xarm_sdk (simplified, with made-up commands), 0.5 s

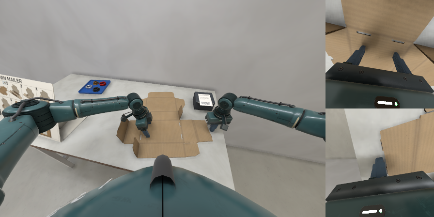R 463 -281 12, 0 0 -100, -2 100 0, 0. L 463 81 16, 0 -20 -98, 100 1 0, 79. Base. Head 0 45. Camera 107 0 530, 71 0 -70, 0 -100 0
right.set_servo_cartesian([463.0, -280.9, 12.0, 179.8, 0.0, -179.1])
right.set_gripper_position(0)
left.set_servo_cartesian([463.3, 81.0, 16.3, 179.9, 11.5, 90.8])
left.set_gripper_position(614)
base.move(0.0, 0.0, 0.0)
head.move(0.0, 45.0)

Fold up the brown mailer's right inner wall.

right.set_servo_cartesian([464.6, -268.6, 25.2, 179.9, 0.0, -179.1])
right.set_gripper_position(1)
left.set_servo_cartesian([463.3, 80.8, 0.4, 179.9, 11.7, 90.8])
